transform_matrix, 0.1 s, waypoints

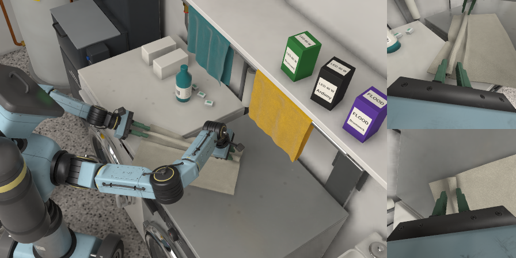R 316 -720 38, 26 -33 -91, -95 9 -30, 23. L 346 -362 37, 16 -89 -42, -96 -4 -29, 23. Camera -727 -746 1422, 63 11 -77, 21 -98 3
right matrix: -0.182 -0.948 0.260 0.316 -0.939 0.089 -0.334 -0.720 0.293 -0.305 -0.906 0.038; gripper: 0.023
left matrix: -0.247 -0.955 0.164 0.346 -0.447 -0.037 -0.894 -0.362 0.860 -0.294 -0.418 0.037; gripper: 0.023

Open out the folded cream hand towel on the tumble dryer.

right matrix: -0.174 -0.956 0.237 0.325 -0.940 0.090 -0.329 -0.722 0.294 -0.280 -0.914 0.050
left matrix: -0.148 -0.978 0.150 0.352 -0.431 -0.073 -0.900 -0.361 0.890 -0.197 -0.410 0.047
